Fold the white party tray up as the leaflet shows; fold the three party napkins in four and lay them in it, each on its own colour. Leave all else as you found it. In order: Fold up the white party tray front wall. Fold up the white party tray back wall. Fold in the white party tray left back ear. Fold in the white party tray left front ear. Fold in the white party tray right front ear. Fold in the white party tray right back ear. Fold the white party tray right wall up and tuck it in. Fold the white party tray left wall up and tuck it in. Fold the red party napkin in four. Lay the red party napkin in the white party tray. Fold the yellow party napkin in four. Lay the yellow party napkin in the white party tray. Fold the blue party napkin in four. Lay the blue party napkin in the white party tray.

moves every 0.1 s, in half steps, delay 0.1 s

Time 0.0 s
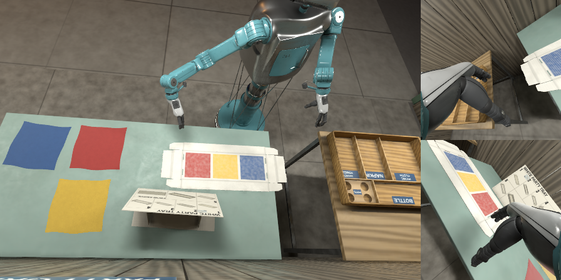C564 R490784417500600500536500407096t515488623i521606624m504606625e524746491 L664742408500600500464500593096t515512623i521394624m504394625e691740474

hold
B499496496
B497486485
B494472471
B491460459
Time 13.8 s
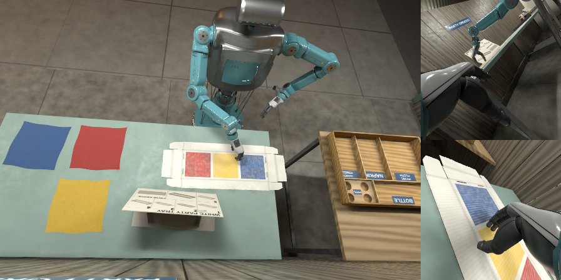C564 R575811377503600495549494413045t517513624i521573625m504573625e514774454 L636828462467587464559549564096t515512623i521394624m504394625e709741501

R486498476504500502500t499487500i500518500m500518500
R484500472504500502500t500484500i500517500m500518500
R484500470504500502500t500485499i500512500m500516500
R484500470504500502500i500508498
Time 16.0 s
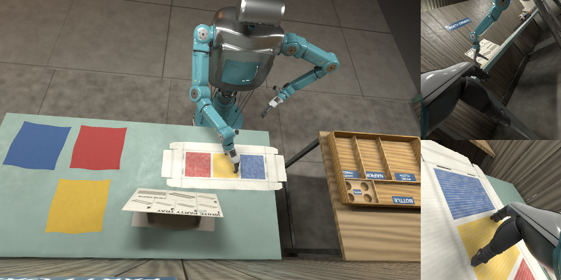C564 R569815365500600499549499413096t515488623i521601626m504606625e518766447 L636828462467587464559549564096t515512623i521394624m504394625e709741501

Rm501501500
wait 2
R502508508
R504508514
R508508524
R510508530i500505499
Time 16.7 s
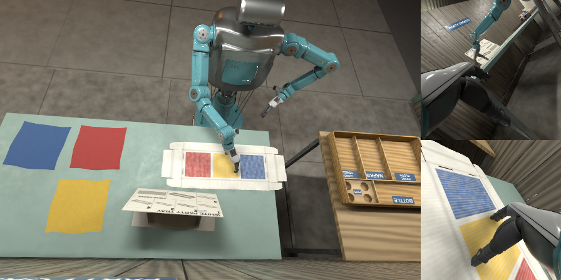C564 R570815366500600499549499413096t515488623i521601626m504609625e518767448 L636828462467587464559549564096t515512623i521394624m504394625e709741501

R508508532i501506498
R508508532i501505498m502496501
R510506534i500501500
R510506534m501494502
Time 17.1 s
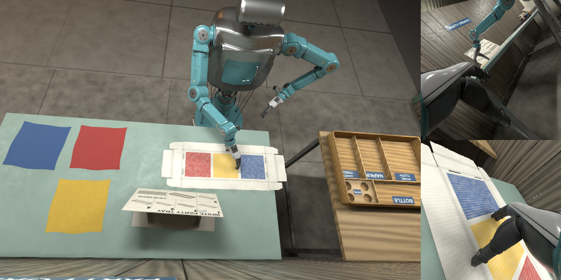C564 R572815372500600499549499413096t515488623i521607624m504610624e516770451 L636828462467587464559549564096t515512623i521394624m504394625e709741501

R508506528
R506506520m501494502
Rm501494501
Rm501493501
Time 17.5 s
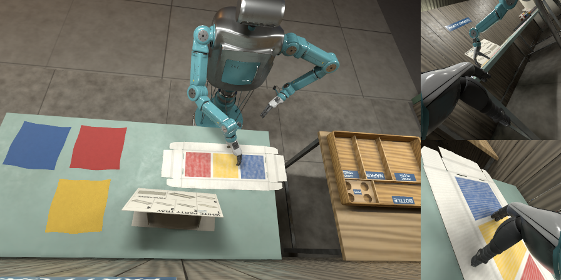C564 R573815377500600499549499413096t515488623i521606624m504608625e515773454 L636828462467587464559549564096t515512623i521394624m504394625e709741501

R500508504
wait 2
Rm500494501
Rm500493501
hold
R496504506
R488488508504502502500 L504500500500498500500
R476468510502506502500 L510500500500496500500
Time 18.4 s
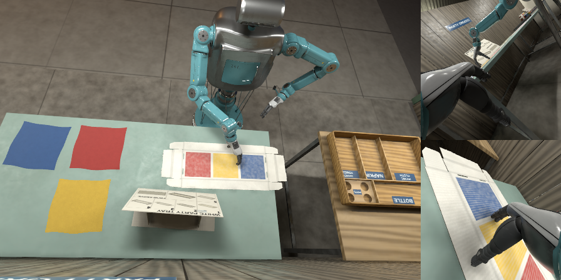C564 R573814378500600499549499413096t515488623i521606624m504604625e515773454 L636828462467587464559549564096t515512623i521394624m504394625e709741501

R460450514500510500500m500501500e460498502 L520498500500494500500
R444450518502512500500m500505499 L526498498500494500500
R430464518502512500500 L526500498500492500500
R420482516502512500500 L522500496500492500500
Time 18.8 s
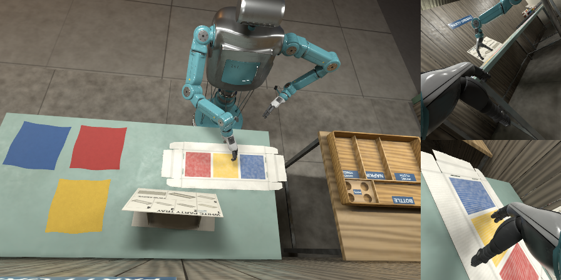C564 R564805381500600500543500410096t515488623i521606624m504604625e507774455 L640828462468587462556549567096t515512623i521394624m504394625e709740502

R412492516502514500500 L518500496500492500500
R406492516500514500500m500501500 L516500494498492500500
R400492516500514500500 L516502494498492500500
R396494518502514500500 L514502492500492500500
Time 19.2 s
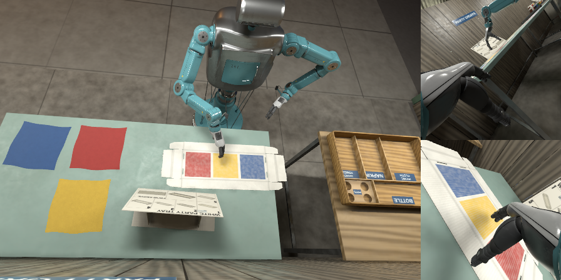C564 R545803384500600500534500406096t515488623i521606624m504606625e495775461 L644828460470587460552550569096t515512623i521394624m504394625e710739502

R394496516502514500500 L510500492500490500500
R392496516500514502500 L506500492500492500500
R390494515500514502500 L502500492500492500500
R390496515500514500500 L500502490500492500500
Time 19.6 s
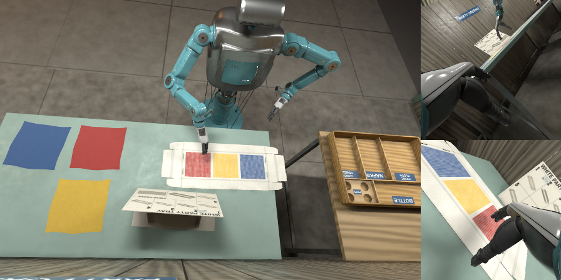C564 R522802388500600500524500403096t515488623i521606624m504606625e481774469 L646828459472587458547550572096t515512623i521394624m504394625e710739502

R392498512500514500500 L498502488500492500500
R392500510500514500500 L496502486498492500500
R394498508502514500500 L494500486498492500500
R396496508502514500500 L492502484498492500500
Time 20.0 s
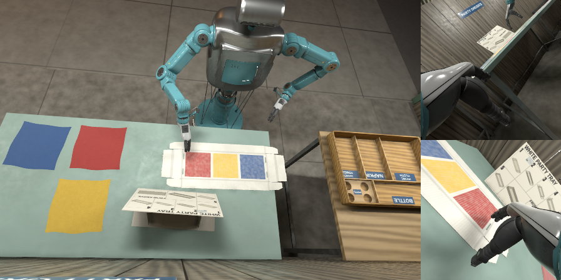C564 R500801390500600500514500401096t515488623i521606624m504606625e469770478 L646829456475586456543551575096t515512623i521394624m504394625e709740502

R398500504500514500500 L490502480498492502500
R400506504500512502500 L490502478498492502500
R400512502500512502500 L490502478500492500500
R400516500500512500500 L486502478500492500500
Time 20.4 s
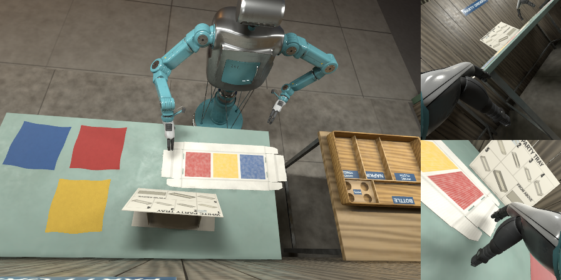C564 R478802392500600500504500400096t515488623i521606624m504606625e461765485 L644829452477586454538552577096t515512623i521394624m504394625e708743502

R400522500500512500500 L482504476498492500500
R404522500500512500500 L480504476498492500500
R420520502500510502500 L482504480498494500500e490520488
R440514502500506502500 L486502484
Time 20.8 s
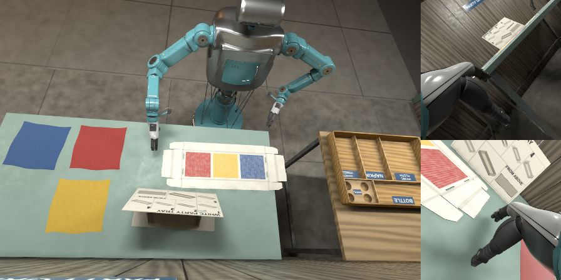C564 R458806392501600500496500400096t515488623i521606624m504606625e457762487 L640830447479585452534552578096t515512623i521394624m504394625e706748501

R468508502 L494502492500498500500
hold
hold
R500500500500502500500
hold
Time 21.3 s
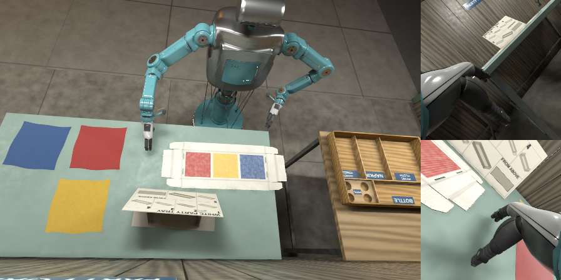C564 R452807392500600500494500400096t515488623i521606624m504606625e457761488 L639830445480585451533553579096t515512623i521394624m504394625e705750499

hold
hold
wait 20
B506504500
B518510500
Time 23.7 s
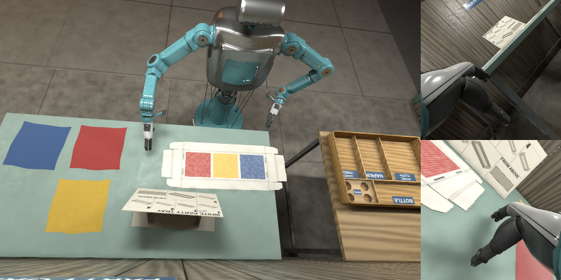C564 R452807392500600500493500400096t515488623i521606624m504606625e457761488 L639830446480585451533553579096t515512623i521394624m504394625e705750499

B531518500
B541524500
B546527500
B546526500
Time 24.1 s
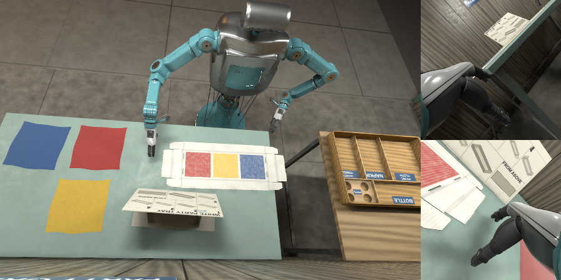C564 R459807380500600500493500400096t515488623i521606624m504606625e464761476 L646830434480585451533553579096t515512623i521394624m504394625e712750488

B539522500
B529516500
B515508500
hold
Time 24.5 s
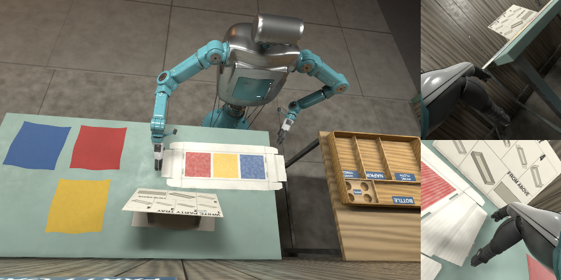C564 R469807362500600501493501400096t515488623i521606624m504606625e473761458 L656830416480585452532552579096t515512623i521394624m504394625e722750470

hold
hold
hold
hold
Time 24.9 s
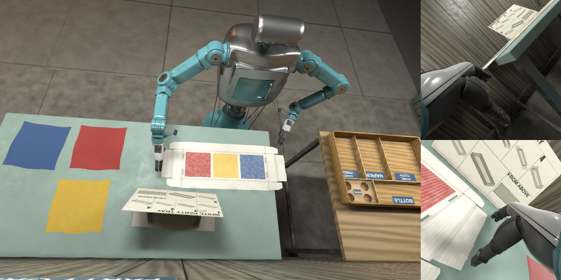C564 R469807362500600500493500400096t515488623i521606624m504606625e474761458 L656830416480585451533553578096t515512623i521394624m504394625e722750469

hold
hold
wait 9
R496504500
R492508500
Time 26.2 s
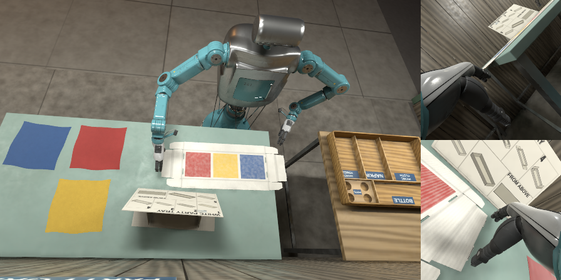C564 R469807362500600500493500400096t515488623i521606624m504606625e474761458 L656830415480585451533553579096t515512623i521394624m504394625e722750469

R488512498
R488516498
R490518498
R492520498
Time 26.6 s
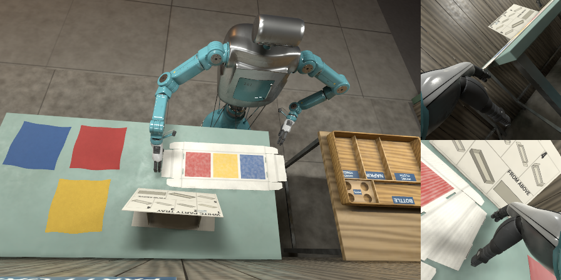C564 R467810362500600500493500400096t515488623i521606624m504606625e474761457 L656830415480585451533553579096t515512623i521394624m504394625e722750469

R496520498
R500520498
R502518500
R502514500
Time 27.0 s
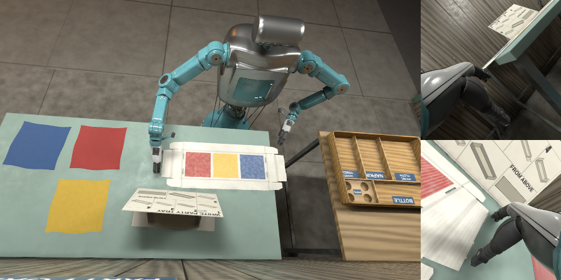C564 R466814361500600501493501400096t515488623i521606624m504606625e475762456 L656830415480585451533553579096t515512623i521394624m504394625e722750469

hold
hold
hold
hold
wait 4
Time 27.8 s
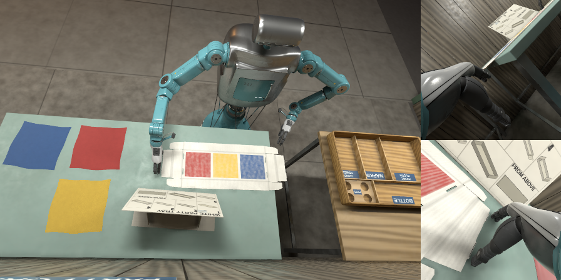C564 R466815361500600500493500400096t515488623i521606624m504606625e476763457 L656830415480585451533553579096t515512623i521394624m504394625e722750469

Rm499500501
hold
hold
hold
Rm500501500
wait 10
R504504500502500504500
R508504500500500510500m500501499
R510504500500500512500
R510504500500500510500
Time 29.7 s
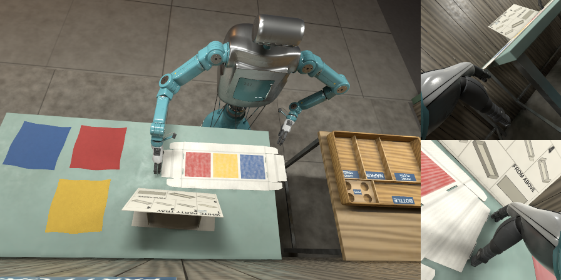C564 R467815361497600499493499400096t515488623i521606624m504607625e476763457 L656830415480585451533553579096t515512623i521394624m504394625e722750469

R510502500500500506500
R512502500
R518502500m501499501
R524500500m500499501
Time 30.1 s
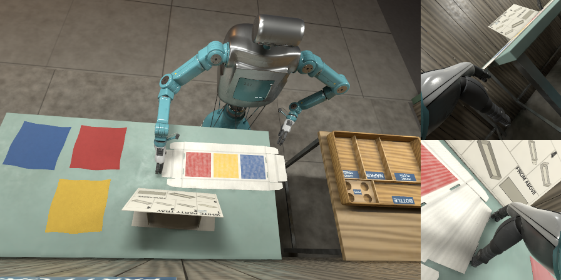C564 R468816361491600499493499400096t514488623i521606624m504607625e476764458 L656830415480585451533553579096t515512623i521394624m504394625e722750469

R526500500t502500500
R524502498
R524502500
R524500502t502500500m501499500
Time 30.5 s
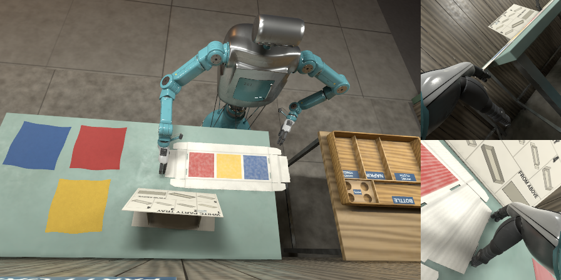C564 R473816361491600499493499400096t515488623i521606624m504607625e477766458 L656830415480585451533553579096t515512623i521394624m504394625e722750469

R520500502
R514502500
R508502498
hold
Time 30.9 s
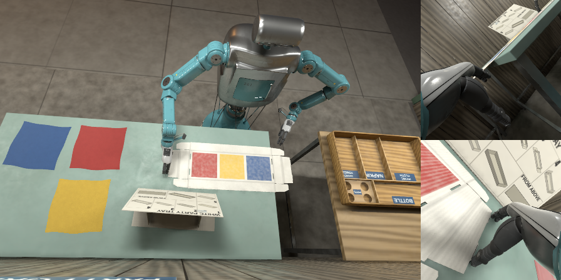C564 R477816361491600499493499400096t515488623i521606624m504606625e478767458 L656830415480585451533553579096t515512623i521394624m504394625e722750469

hold
Rt501501500
hold
Rt501502500
Rt501502500
Rt501503500
Rt501503500
Rt501504501
hold
Rt500502501
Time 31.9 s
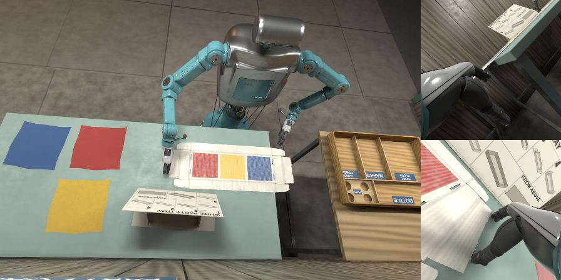C564 R478816361492600499493499400096t516491623i521606624m504606625e479767458 L656830415480585451533553579096t515512623i521394624m504394625e722750469

Rt500502501
hold
hold
Rm500500501
Rt500501500
hold
hold
Rt499500500m499500500
hold
hold
Rm500500499
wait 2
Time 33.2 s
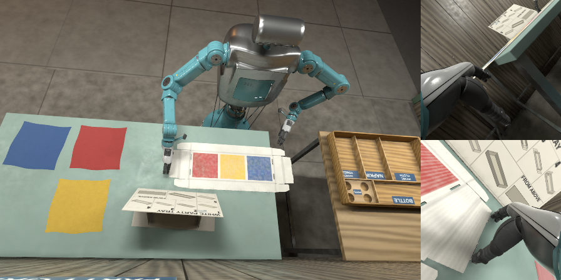C564 R478815361492600499493498400096t515492623i521606624m504606626e479767458 L656830415480585451533553579096t515512623i521394624m504394625e722750469

Rt500501500
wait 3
Rm500500501
hold
hold
R504502502t501501500
R510502502502498500500t501500500
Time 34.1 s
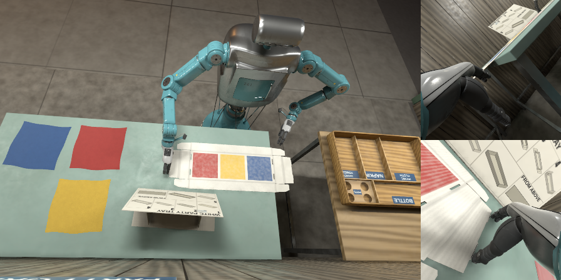C564 R478815361492600499493499400096t515492623i521606624m504606626e479767458 L656830415480585451533553579096t515512623i521394624m504394625e722750469

R518502504t501500500
R524502504500498500500m501500500
R526502504500498500500t501499500
R526500502t501500500
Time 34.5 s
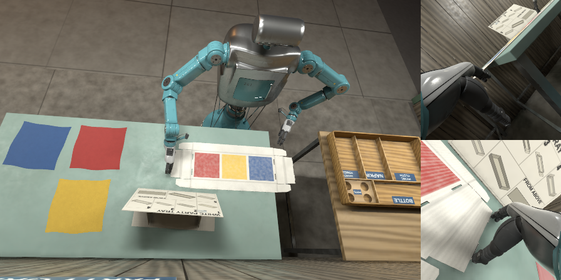C564 R482815362491600499495499400096t515492623i521606624m504607626e479767458 L656830415480585451533553579096t515512623i521394624m504394625e722750469

R526500502500498500500i501500500m501499500
R526502502500498500500m500499500
R522502502t500498500
R516502502
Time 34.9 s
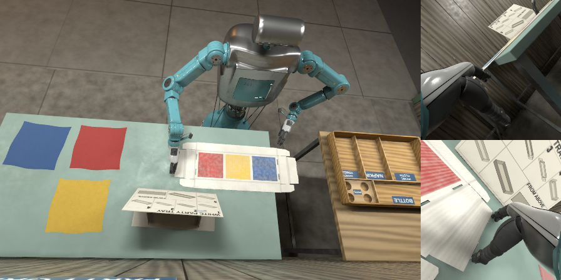C564 R487815362491600499496499400096t516492623i521606624m505606626e480769459 L656830415480585451533553579096t515512623i521394624m504394625e722750469

Rt500496500
Ri501499500
hold
Rt500499499
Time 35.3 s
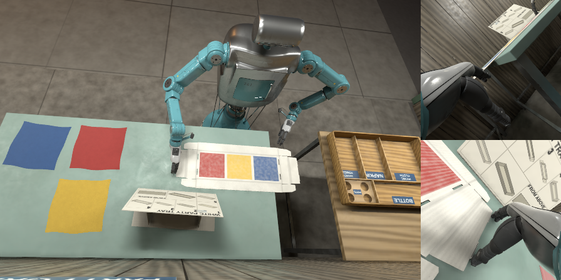C564 R488815363491600499496498400096t516488623i521606624m504606625e481769459 L656830415480585451533553579096t515512623i521394624m504394625e722750469

R500502500502498500500
hold
Rt499500500i500499500
R500502500500500500500t500500501
R496490502i500497501
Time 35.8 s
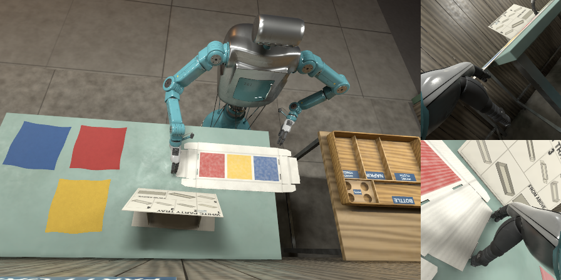C564 R488815363491600499496499400096t515487622i522606624m504606625e481769459 L656830415480585451533553579096t515512623i521394624m504394625e722750469

R490468502i500496501m500500499
R492452502500494500500i500497501
R502450502502486498500i500501500m500501500
R522456502502480496500i500503500m500500501
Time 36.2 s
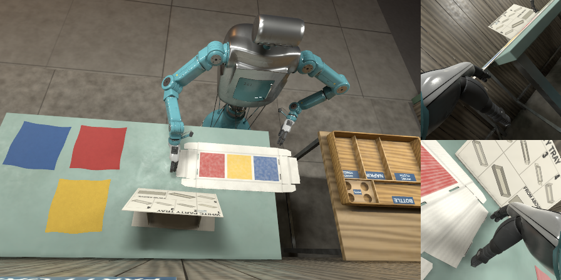C564 R487810363491600499498499400096t515487623i521602625m504606625e478767459 L656830415480585451533553579096t515512623i521394624m504394625e722750469

R546462500502474496500
R570470500502470496500
R588476502502470494500
R602480502502470494500
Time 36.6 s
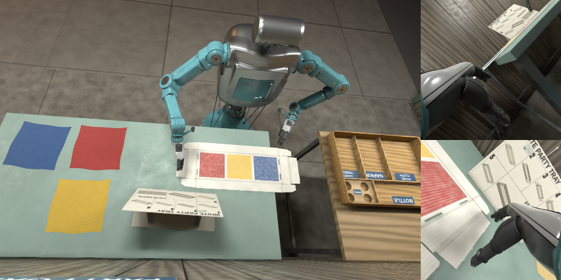C564 R496802363494600499516500401096t516488623i522606624m504606626e477764457 L656830415480585451533553579096t515512623i521394624m504394625e722750469

R610482499502470494500
R612488499502468494500
R610494497502468496500
R604498496502470496500
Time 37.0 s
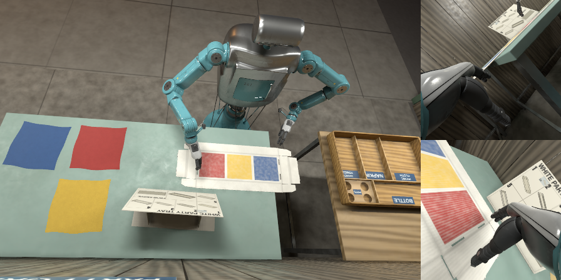C564 R518798363498600499537500407096t516488623i521605624m504606626e481767450 L656830415480585451533553579096t515512623i521394624m504394625e722750469

R594500494500472498500
R590500494498472498500
R590502496498474500500
R594504498498474500500
